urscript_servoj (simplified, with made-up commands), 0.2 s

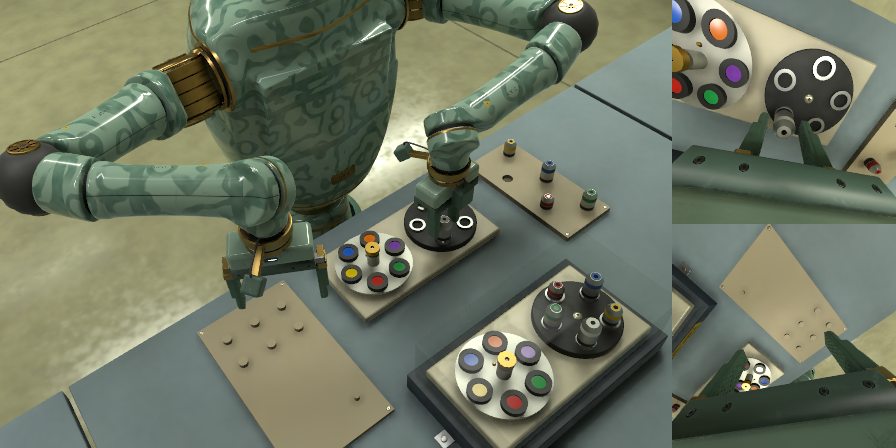R joints 131 62 -113 116 -109 107 -133, 431 -299 1042, 0 0 -100, -49 -87 0, 108. L joints 102 21 -101 111 119 -96 -54, 404 43 925, -2 0 -100, -11 99 0, 42. Torso joints 295. Camera 936 -494 1764, -58 34 -74, 58 81 -8
right: servoj([2.2790, 1.0813, -1.9809, 2.0284, -1.9032, 1.8645, -2.3270])
right: rq_move(5)
left: servoj([1.7778, 0.3658, -1.7542, 1.9402, 2.0786, -1.6761, -0.9507])
left: rq_move(157)
set_torso([0.295])

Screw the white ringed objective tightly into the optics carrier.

left: servoj([1.8116, 0.3628, -1.7894, 1.9408, 2.0794, -1.6269, -0.7128])
